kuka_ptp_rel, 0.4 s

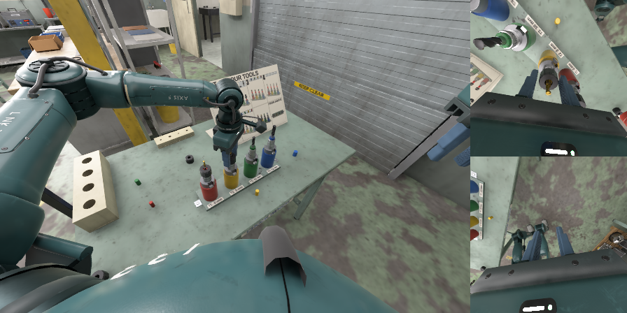R joints 113 67 -89 109 -74 108 -129, 393 -323 1104, 0 0 -100, -12 -99 1, 31. L joints 96 31 -102 97 -86 80 144, 464 107 933, 0 0 -100, -98 21 0, 42. Torso joints 389. Base. Head 12 46. Camera 108 16 1318, 68 14 -72, 21 -98 0

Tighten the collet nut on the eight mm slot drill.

R: PTP_REL {A1 -0.03, A2 0.02, A3 -0.01, A4 -0.04, A5 -0.02, A6 -0.02, A7 -0.07}
L: PTP_REL {A1 0.01, A2 -0.25, A3 -0.04, A4 -0.22, A5 0.04, A6 0.17, A7 0.16}
L: GRIP(26.0)
